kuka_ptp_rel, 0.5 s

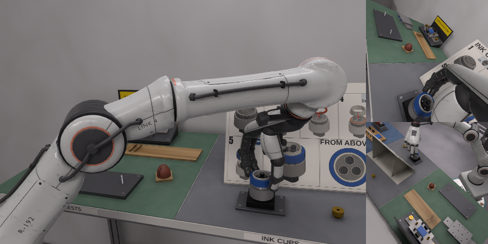R joints 37 36 53 -3 118 -137, 623 -268 963, 1 -1 -100, 47 88 0, 64, tips 22 24 177, 34 109 178, 9 109 178, -14 58 94, -31 56 85. Torso joints 326. Camera -6 -560 1350, 72 62 -33, 64 -77 -6

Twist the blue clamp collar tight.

PTP_REL {A1 -0.01, A2 -0.39, A3 0.62, A4 0.55, A5 -0.93, A6 0.97}
GRIP(53.9)
SET_thumb({thumb_x -0.2, thumb_y 4.8, thumb_z 0.0})
SET_index({index_x 0.0, index_y -6.4, index_z 0.0})
SET_middle({middle_x 0.0, middle_y -4.7, middle_z 0.1})
